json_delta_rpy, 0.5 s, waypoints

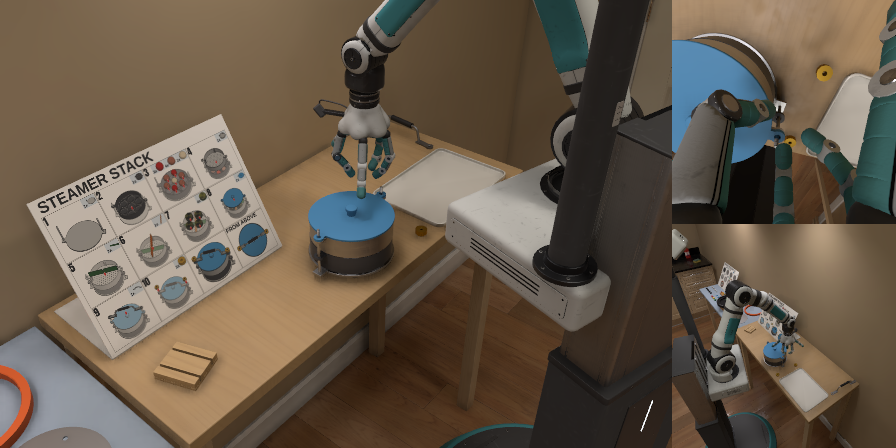R 480 157 1022, -2 1 -100, -34 -94 -1, 37, tips 0 -26 146, 109 -35 133, 15 21 146, -16 22 147, -103 -33 138. Base. Camera -522 874 1763, 68 -44 -58, -55 -83 -2

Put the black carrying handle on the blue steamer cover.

{"arm": {"position": {"x": 131.1, "y": -152.8, "z": 3.4}, "rotation": {"roll": -0.4, "pitch": -0.7, "yaw": 14.8}, "grip": 0.24, "thumb": {"thumb_x": 0.0, "thumb_y": -0.3, "thumb_z": -0.2}, "index": {"index_x": 5.2, "index_y": -1.3, "index_z": -5.0}, "middle": {"middle_x": 0.5, "middle_y": 0.3, "middle_z": 0.1}, "ring": {"ring_x": -0.4, "ring_y": 0.5, "ring_z": 0.2}, "little": {"little_x": -9.7, "little_y": -3.2, "little_z": -8.5}}, "base": {"forward": -0.1, "left": 0.1, "turn_left": 0.0}}
